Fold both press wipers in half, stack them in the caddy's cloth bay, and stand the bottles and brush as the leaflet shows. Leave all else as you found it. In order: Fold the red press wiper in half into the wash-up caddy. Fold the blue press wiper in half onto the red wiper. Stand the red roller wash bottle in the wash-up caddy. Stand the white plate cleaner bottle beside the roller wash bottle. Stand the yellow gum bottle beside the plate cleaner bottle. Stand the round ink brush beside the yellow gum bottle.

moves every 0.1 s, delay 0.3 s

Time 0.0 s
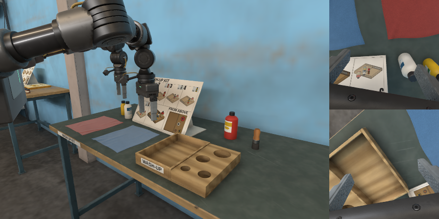C516 R483560435500600500454500589110e467482377 L437560532500600500454500589110e380483551

hold
B500500505
B500500519
L499500501 B500500537
R499499503 B500500553
R498499504 L497501504 B500500563
R498499503 B500500568
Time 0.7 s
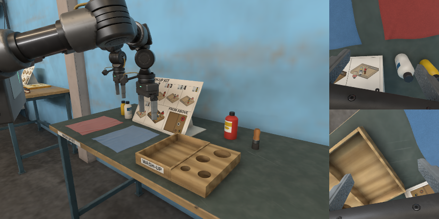C516 R482560439500600500451500587110e467482380 L433560535500600500451500587110e378483552

B500500564
B500500555
B500500542
B500500526
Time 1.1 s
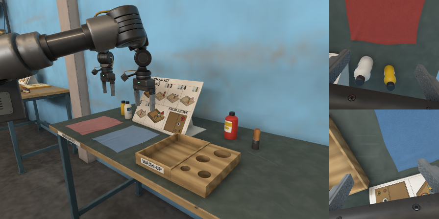C516 R476560468500600500436500577110e472482405 L409560553500600500436500577110e354483558

R501500498 L502499499
R502500497 L502499498
L502499498
hold
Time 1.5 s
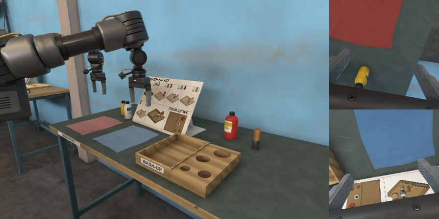C516 R470560483500600500428500569110e473482423 L395560561500600500428500569110e336483560

R499500501
hold
hold
hold
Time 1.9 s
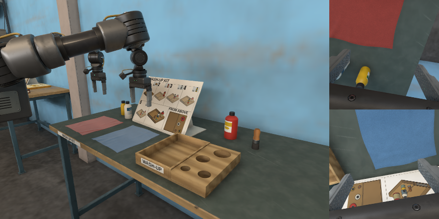C516 R470560482500600500428500569110e473482423 L396560560500600500428500569110e336483560

hold
R496501502500498500494 L499501499500502500494
R492503504500495500487e497496505 L498503498500505500487e498496500
R487505508500491500500e494492508 L496506497500509500500e497493499
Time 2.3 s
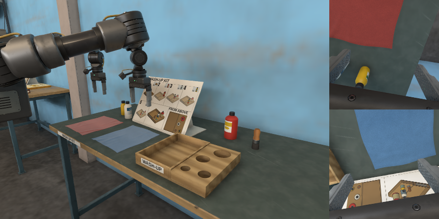C516 R470560482500600500428500569110e473482423 L396560560500600500428500569110e336483560

R484506510500488500480e491489511 L496507495500512500493e497490498
R479509511500484500500e489488514 L494509493500514500500e496490499
R475511513500482500484e488490517 L494510492500517500494e496491499
R472512514500481500500 L493511492500518500500e496495501
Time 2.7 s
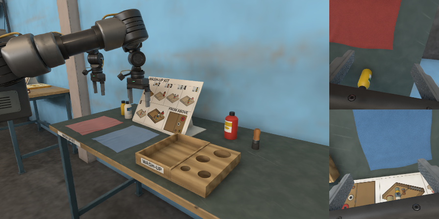C516 R467562484500600500423500563107e472481425 L395562560500600500434500575090e336481560

R472512515500481500493 L493512492500519500493e496500502
R472511515500481500500 L494512492500519500500e496503503
R472512514500480500494 L494513492500519500494e497504502
R472511514500480500500 L494512492500518500500
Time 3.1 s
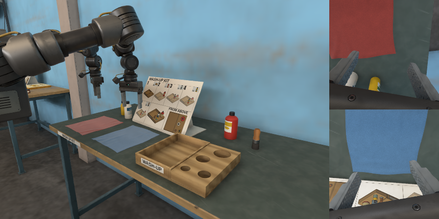C516 R457566490500600500410500543077e468478431 L392566557500600500453500588077e334478560

R473511515501481500493 L493511492500518500493
R473510516501481501500 L493511492499518500500
R473510515500481501494 L493511493499518500494
R473511515500481500500 L493512493500518500500
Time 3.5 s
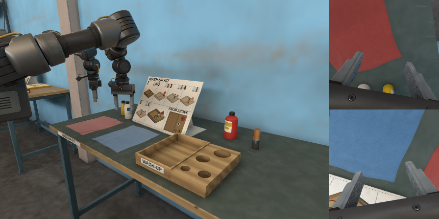C516 R445571496500600500401500514064e462480442 L389571553500600500480500598064e333480561

R472512515500481500493 L494512492500519500493
R473512515500481500500e481503521 L493511491500519500500
R475512515500480500495 L493510491500519500495
R475512515500480500500 L493511491500518500500
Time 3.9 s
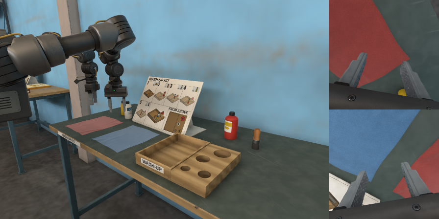C516 R434575502500600500401500487051e456482450 L387576550500600500506500600051e332482562

R473512514500481500500 L494511492500518500500e501502500
R473513515500481500500 L493511492500518500500e501501500
R473513515501481500500 L493511492500518500500
R473512514501481500500 L493511492500518500500
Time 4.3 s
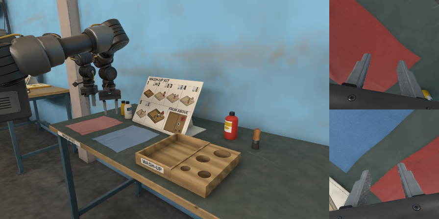C516 R425580508500600499407500464046e450483456 L384580547500600500528500596046e332483562

R473511514500481500500 L494512492500518500500
R477510512500483500500 L496510493500516500500
R480509511500486500500 L496508494500514500500
R485506508501490500500 L496506495500510500500
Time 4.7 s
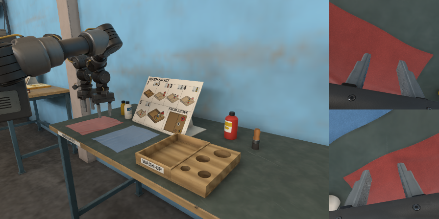C516 R414585514500600500419500441046e441486464 L382584544500600500551500586046e332484562

R489504506501493500500 L497504496500507500500
R494502503500496500500 L498502497500504500500
R498501501500498500500
R500500500
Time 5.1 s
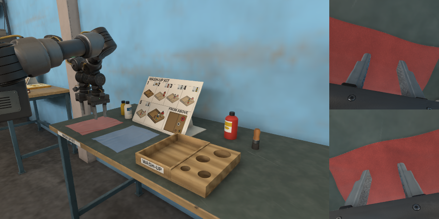C516 R407588518500600500431500427046e433489469 L380588542500600500565500576046e332486563

hold
hold
R501504500 L501505500
R502509500 L502510500
